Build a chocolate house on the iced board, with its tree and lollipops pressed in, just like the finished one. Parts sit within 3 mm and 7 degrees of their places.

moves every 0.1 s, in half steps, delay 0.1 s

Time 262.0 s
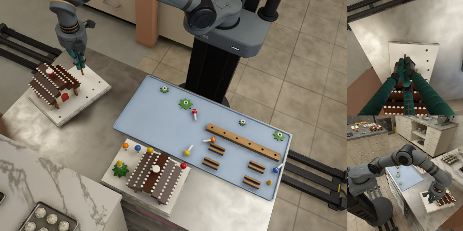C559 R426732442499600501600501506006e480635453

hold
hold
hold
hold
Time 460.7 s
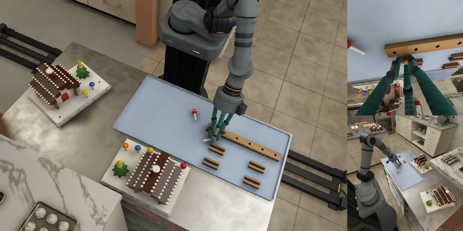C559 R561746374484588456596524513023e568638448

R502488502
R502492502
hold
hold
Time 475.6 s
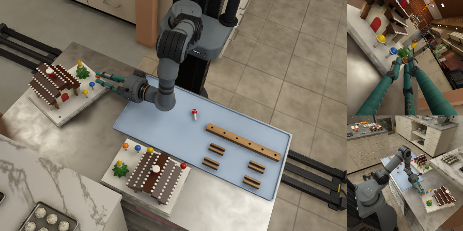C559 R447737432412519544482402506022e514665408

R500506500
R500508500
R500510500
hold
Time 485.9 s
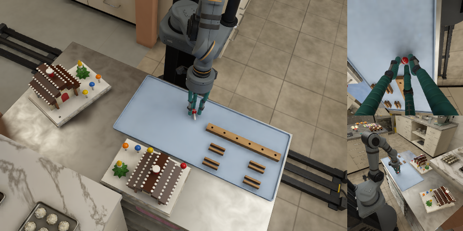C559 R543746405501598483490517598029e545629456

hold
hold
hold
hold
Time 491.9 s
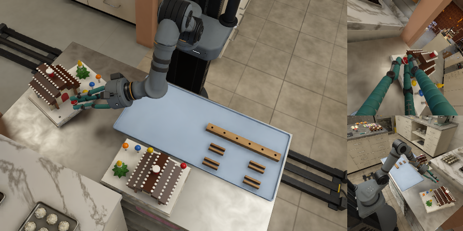C559 R432722391407536500464408516022e514646424

R448506493520498524500
R450510493518498524500
R452518495516500521500
R464534496512500514500
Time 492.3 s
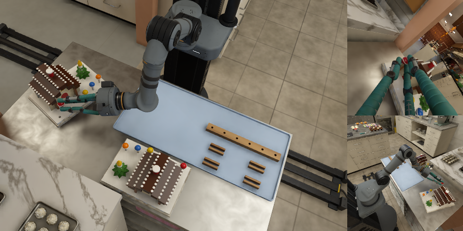C559 R421724390402519503481402502022e507658415

R474550497507500507500
R486546499
R491532503
R496516501
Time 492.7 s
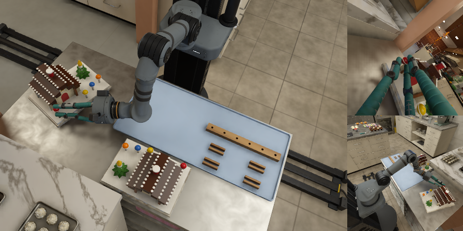C559 R416733389401514504486401497022e501670410

hold
R500500500
hold
hold
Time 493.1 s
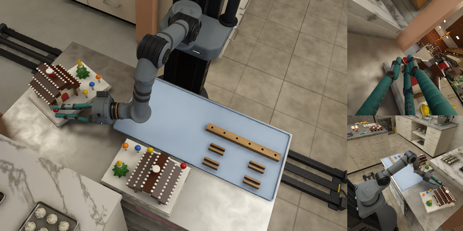C559 R416735389401514504485401497022e500671409

hold
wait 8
R500502500506500503500
R500504500509500504500
R500506500509498504500
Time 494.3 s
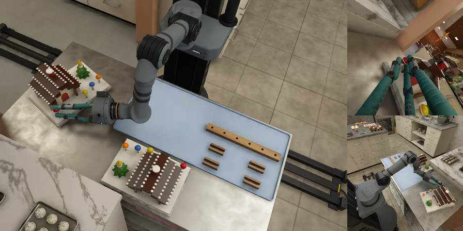C559 R416735389401513504487401494022e500672409

R500504500508500503500
R500504500506500501500
R500504500
hold
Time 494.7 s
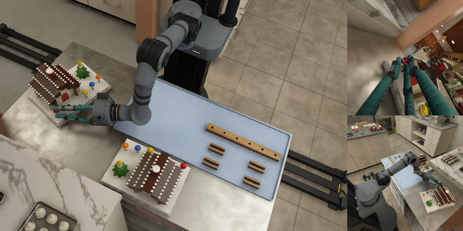C559 R416736389401511505488401490022e499674408

hold
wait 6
R500502498
R500504498
R500506498
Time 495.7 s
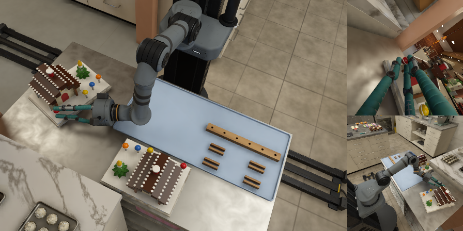C559 R416736389401511505488401490022e499674408

R500506500
R500506502
R502506502
R502506500
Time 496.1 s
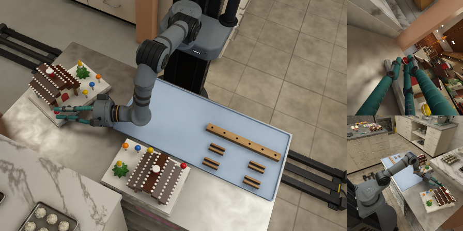C559 R416737389401511505488401490022e499675408

R500506500
R500506500
R500506500
hold
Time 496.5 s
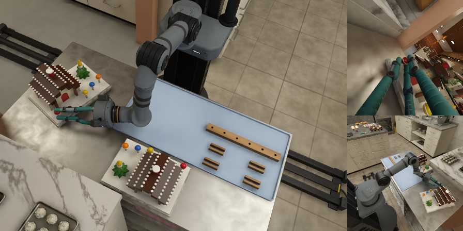C559 R416738389401511505489401490022e499677407

hold
hold
hold
hold
hold
hold
hold
R500506500
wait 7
R500506500500500498515
R500506500500500498511
R498504500
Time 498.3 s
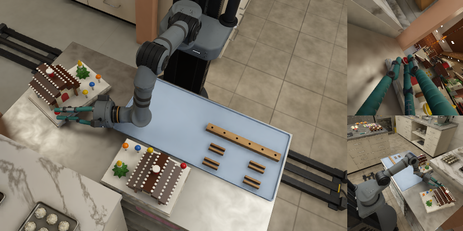C559 R416739389401511505488401489028e499677407

hold
hold
R500496500
hold
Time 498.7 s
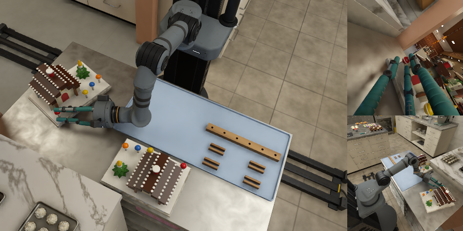C559 R416739389401511505488401489033e499677407

hold
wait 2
R500498500
hold
hold
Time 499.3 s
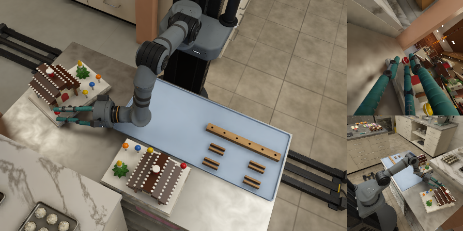C559 R416739389401512505488401489033e499676407

hold
R506500499
R510500500
R514498499
R520498500
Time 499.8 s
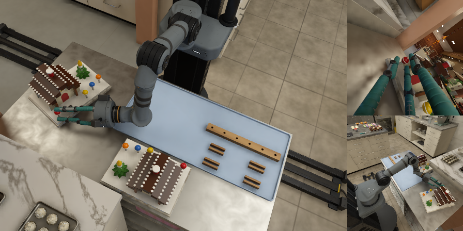C559 R417738389401512505488401489033e500676407

R539492499
R555482500
R556456496
R547436496498502500500
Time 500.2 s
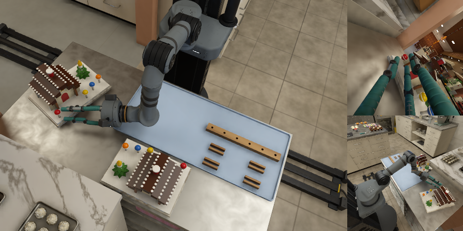C559 R426735389401512504488401489033e508671407

R549434499495502495500
R558442502490504490500
R572450505484506485500
R579456510483508483540
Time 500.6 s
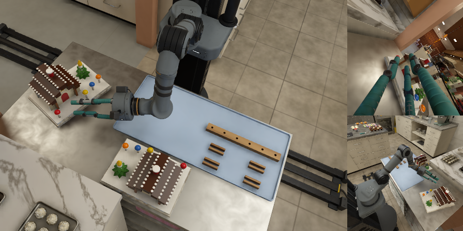C559 R438722389402517505483402495033e520656414

R579458510481510480540e566440551
R577462510481510480540
R580462508481508480540
R580464508481508480540
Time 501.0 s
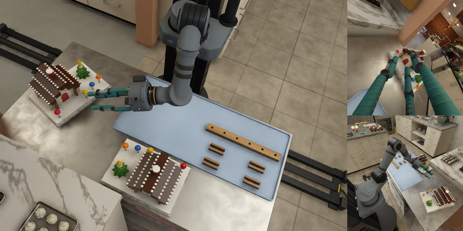C559 R456713391406532507469406510051e533643425

R574466509481508480540
R568470506483508483540
R548478503488506488540
R528488501493504493540
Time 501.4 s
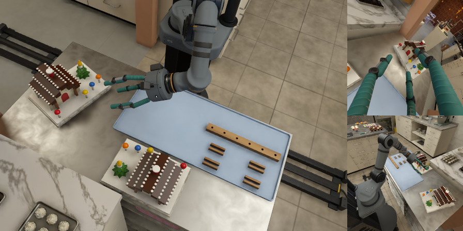C559 R471706393411546506457413524086e540637435

R512496502497502495537
hold
R500500500
hold
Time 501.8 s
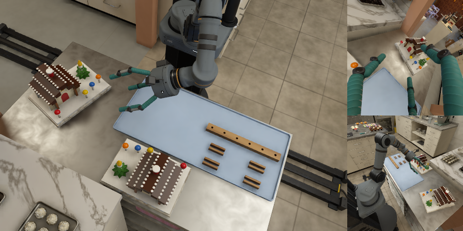C559 R474705393413548506455415527122e541636437

hold
hold
hold
hold
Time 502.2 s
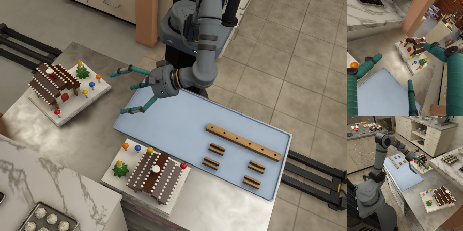C559 R474705393413548506455415526128e541636437

hold
hold
hold
hold
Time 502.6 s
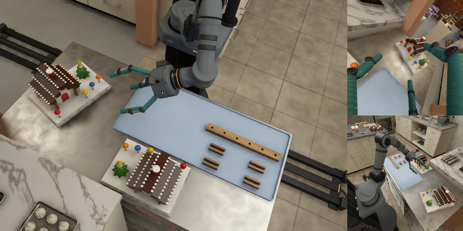C559 R474705393413548506455415526128e541636437

hold
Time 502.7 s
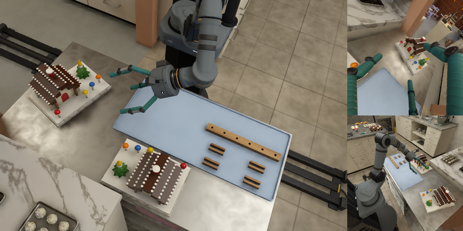C559 R474705393413548506455415526128e541636437

hold
hold
hold
hold
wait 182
done
